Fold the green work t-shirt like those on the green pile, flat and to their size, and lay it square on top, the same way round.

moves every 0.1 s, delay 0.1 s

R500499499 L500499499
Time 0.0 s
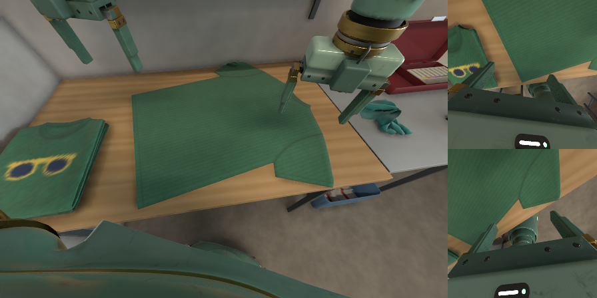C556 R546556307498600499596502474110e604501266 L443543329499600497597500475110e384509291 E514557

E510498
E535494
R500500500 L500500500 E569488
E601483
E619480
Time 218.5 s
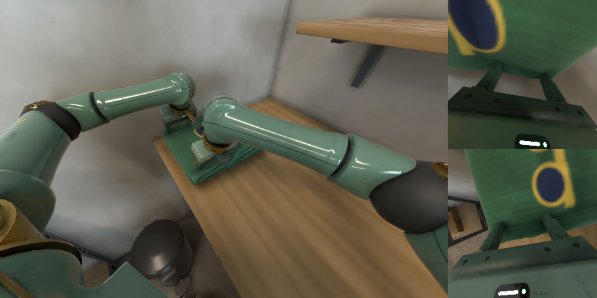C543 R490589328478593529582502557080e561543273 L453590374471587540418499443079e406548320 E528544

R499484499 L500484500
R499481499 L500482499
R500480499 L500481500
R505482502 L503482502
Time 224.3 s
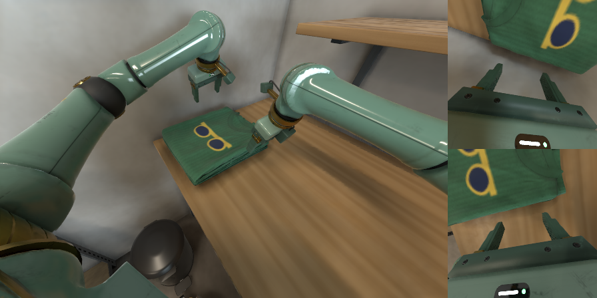C543 R531577332485593534582492557080e591539264 L482560384489589545420519444079e427537329 E528544

R512504463501500497500 L492476472500501493500
R512505461502499497500 L491476471500501493500
R513507459502499496500 L492477470499501494500
R513509460501500496500 L493478470499500494500
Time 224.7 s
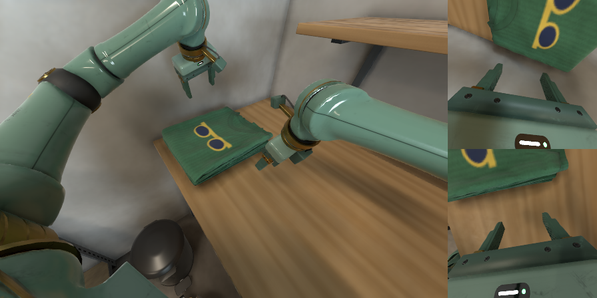C543 R535579317489592538581487557080e601538256 L478550373499589546421527445079e417532326 E528544

R512509464501500497500 L494481473500500495500
R510508469501500498500 L495484478500501495500
R508507476 L496488483
R505505483 L497492488499500498500
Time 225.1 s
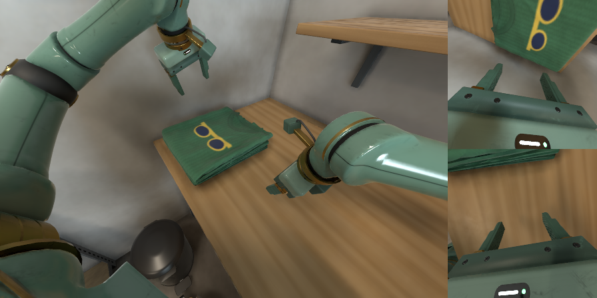C543 R540582303493591540581482556080e608539250 L476543363506588547423533446079e411528323 E528544

R503502491499500499500 L499496494
hold
hold
R499500499500500500500 L500500499
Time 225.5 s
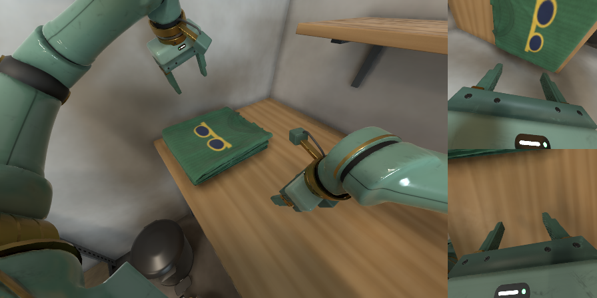C543 R541583300493592539581482556080e609538248 L476542361507589546423534446079e411527322 E528544

hold
hold
hold
hold
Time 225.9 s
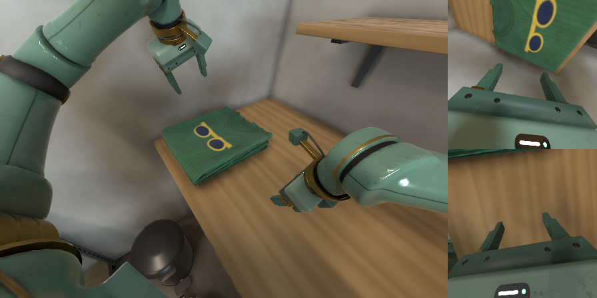C543 R541583300493592540581482556080e609538249 L476542361506589546423534446079e411527322 E528544

hold
R500499500
hold
hold
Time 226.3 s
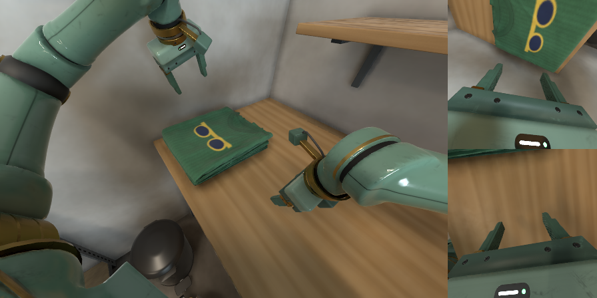C543 R541583300493592539581482556080e609538249 L476542361506589546423534446079e411527322 E528544

hold
hold
hold
hold
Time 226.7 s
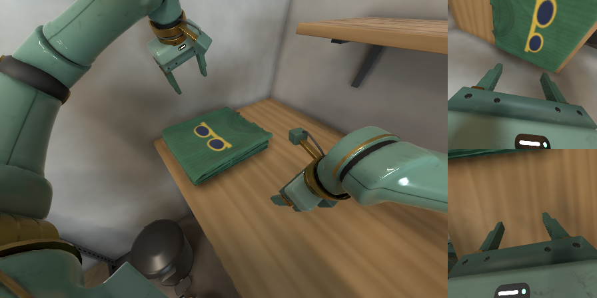C543 R541583300493592539581482556080e609538249 L476542361506589546423534446079e411527322 E528544

done
